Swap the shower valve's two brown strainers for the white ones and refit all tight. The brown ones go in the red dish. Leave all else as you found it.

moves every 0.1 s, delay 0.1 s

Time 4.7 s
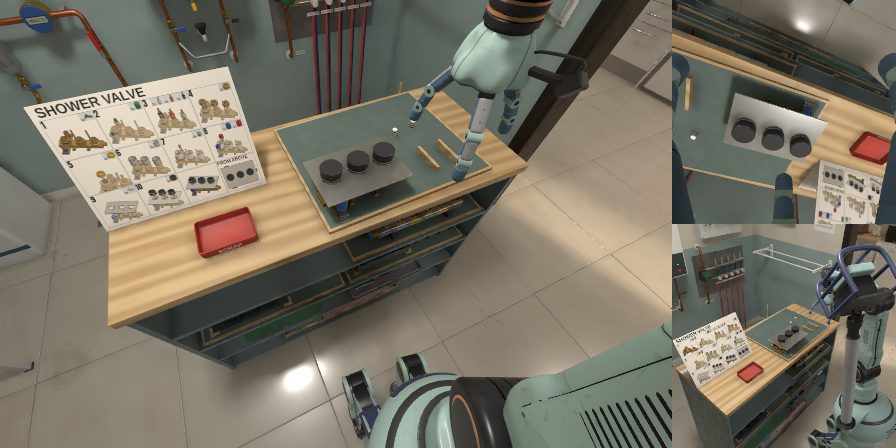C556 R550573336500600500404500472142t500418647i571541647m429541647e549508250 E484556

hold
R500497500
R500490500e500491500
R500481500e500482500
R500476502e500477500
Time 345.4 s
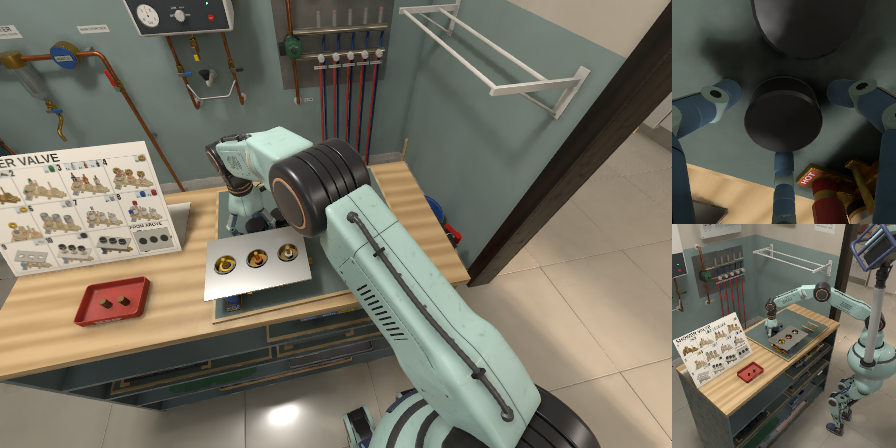C552 R443663372500600499520499402073t500456647i538523647m461523647e497567313 E483552

hold
Rt500505500i496497500m504497500
hold
Rt500505500i495497500m505497500
Rt500506500i495497500m505497500
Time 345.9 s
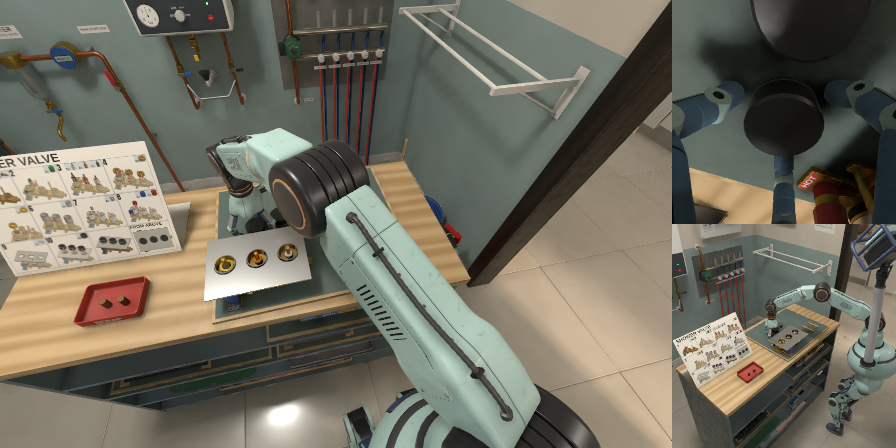C552 R443663372500600499520499402067t500459647i536521647m464521647e497567313 E483552

Rt500506500i495497500m505497500
Rt500506500i495497500m505497500
Rt500503500i495497500m505497500
Rt500500499i499499500m505497500
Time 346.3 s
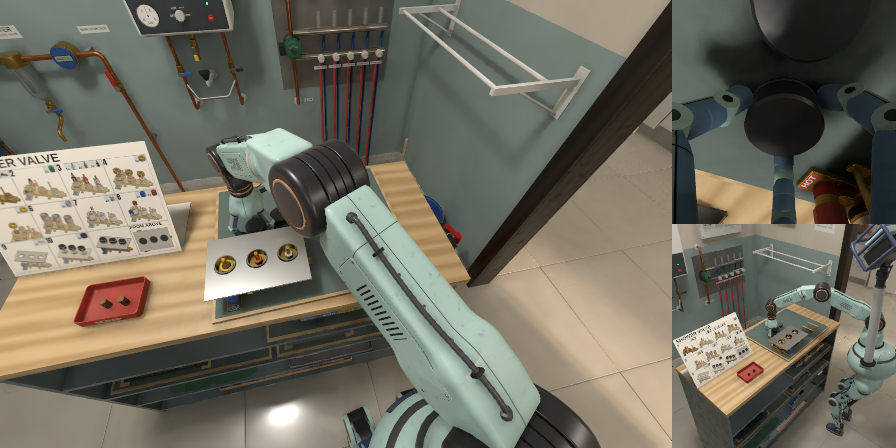C552 R443663372500600499520499402055t500465647i531518647m469518647e497567313 E483552

Rm502499499
Rt500512496i486492495m512493495
Rt500522493i474485488m523487489
Rt500529489i466480481m531482483
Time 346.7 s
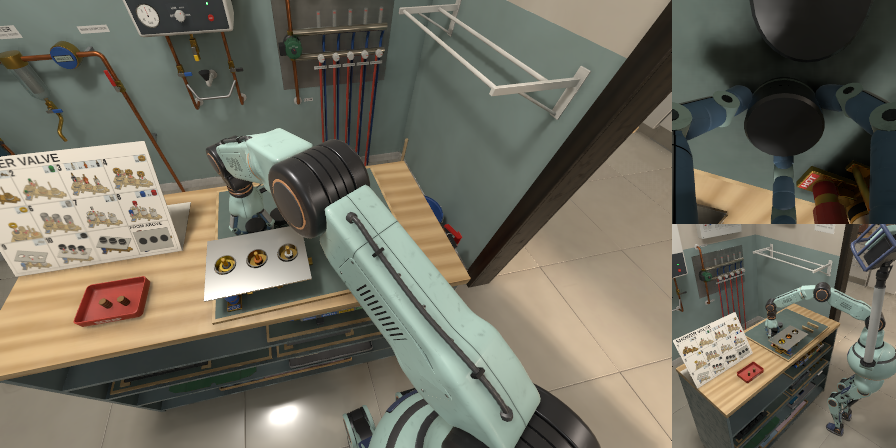C552 R443663372500600499520499402052t500466646i530517647m472516646e497567313 E483552

hold
Rm531482483
Rt500526489
R500498500
R500489500
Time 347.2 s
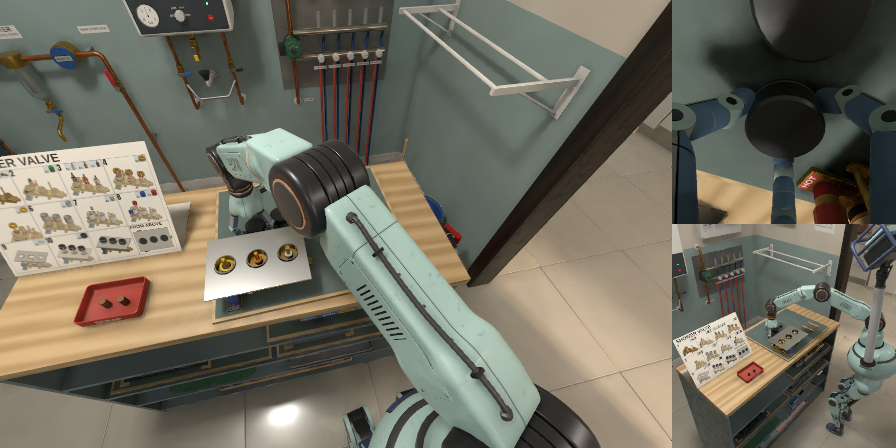C552 R443663372500600499520499402049t500468646i528518646m472515646e497567313 E483552

R500478500
R500463500
R500451500
R498442496
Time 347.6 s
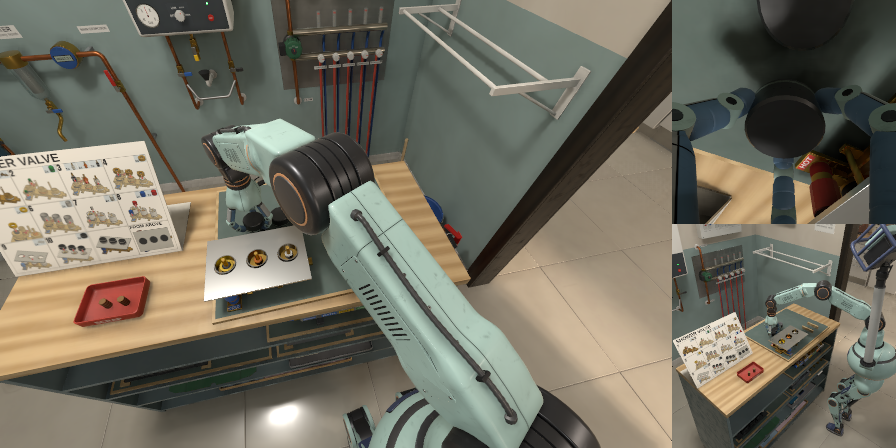C552 R443654372500600499520499402049t500468646i528518646m472515646e498563311 E483552

R496443487
R491457467500497499500i469479482m532483483
R487475449499493499500
R485490440499492500500
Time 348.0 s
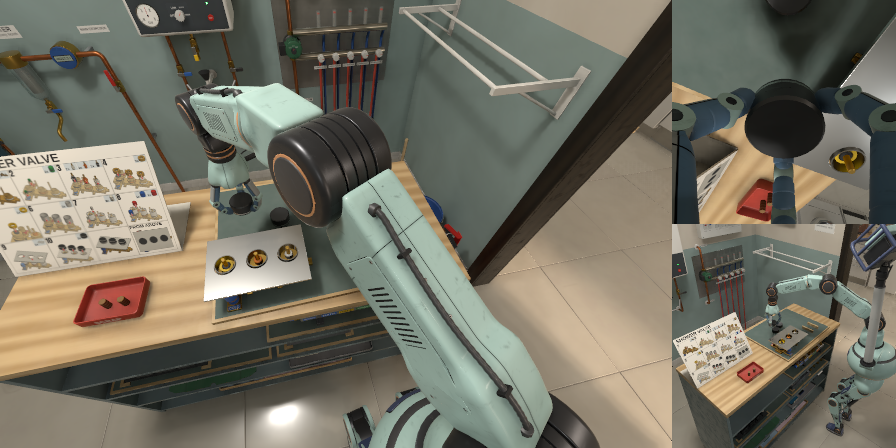C552 R441631364500600500522500402049t500468646i528518646m473516646e501551304 E483552

R484497437500493500500
R485499442500494500500
R487499449499494500500
R491500462499495500500
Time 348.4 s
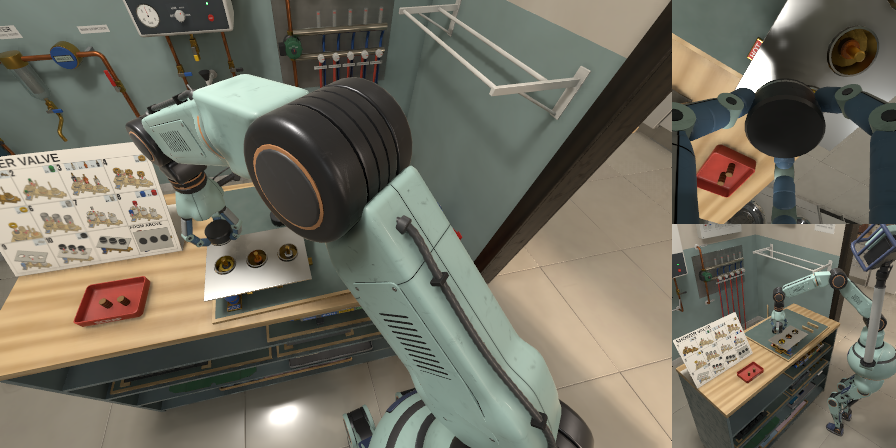C552 R435629339500600500532500405049t500468646i529517646m473516646e501539291 E483552

R494500474499497500500
R497500487
hold
hold
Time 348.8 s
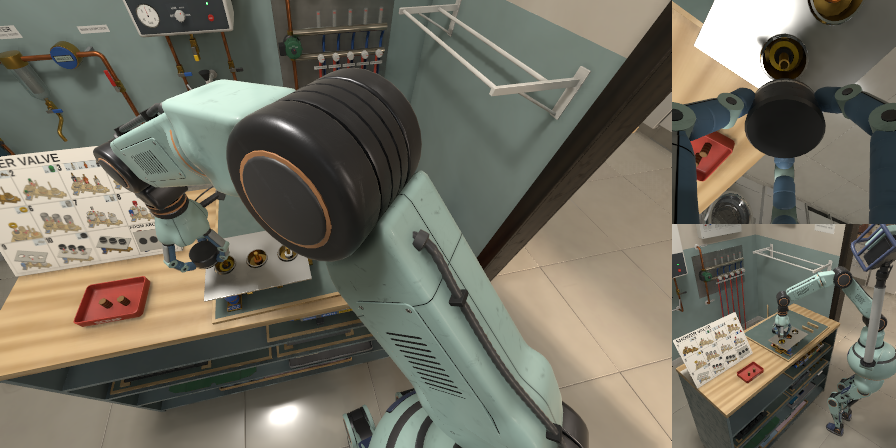C552 R432629327500600499537499407049t500468646i529517646m473516646e501535286 E483552

hold
hold
R504507506
R508514512
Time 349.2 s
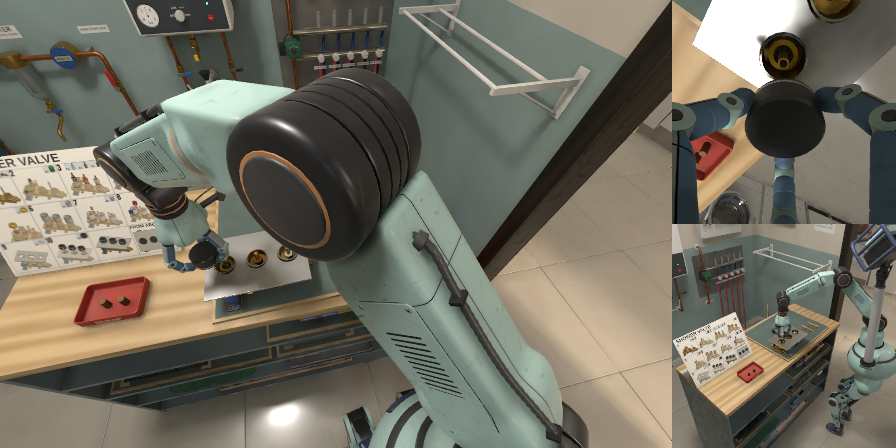C552 R432629327500600499537499407049t500468646i529517646m473516646e501535286 E483552

R508519513
R507521510
R505520506
R502516502
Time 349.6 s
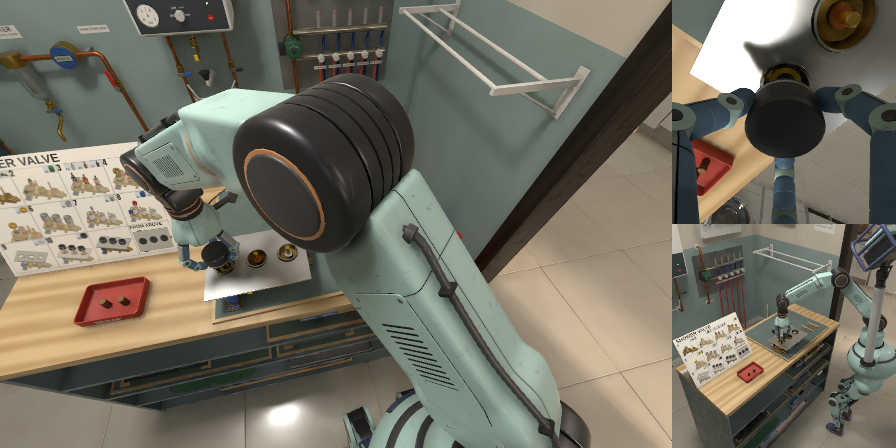C552 R435637331500600499537499407049t500468646i529517646m473516646e501538289 E483552

R500514500
R500513499
R500508500
hold
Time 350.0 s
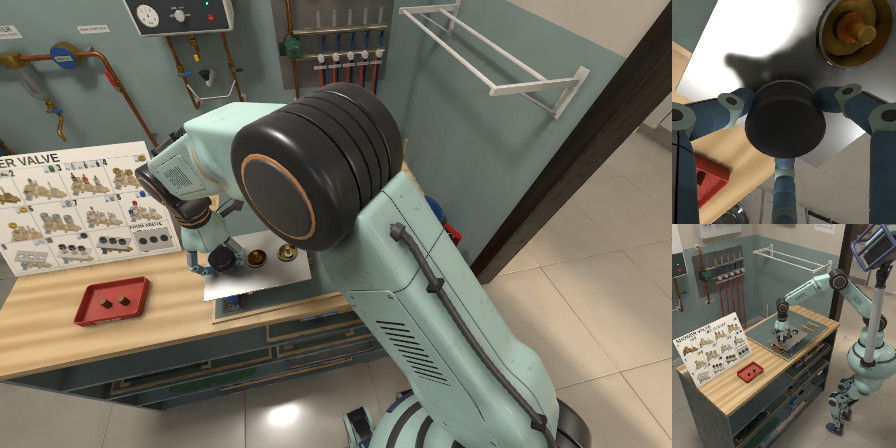C552 R436642332500600499537499407048t500468646i529517646m473516646e499540290 E483552

hold
R499501499m530481483
R499498499
R499498500
